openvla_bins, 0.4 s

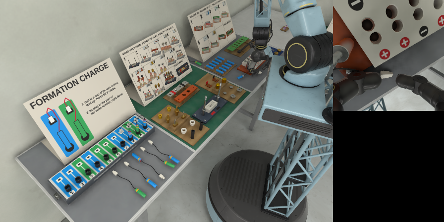R 570 -245 1526, 25 62 74, 91 -42 4, 22, tips 0 -23 157, 30 123 159, 0 22 160, -30 125 157. Base. Camera 915, 1 -71 -70

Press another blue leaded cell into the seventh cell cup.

128 115 112 126 128 137 39 128 129 128 128 128 128 128 128 128 128 128 128 128 128 128
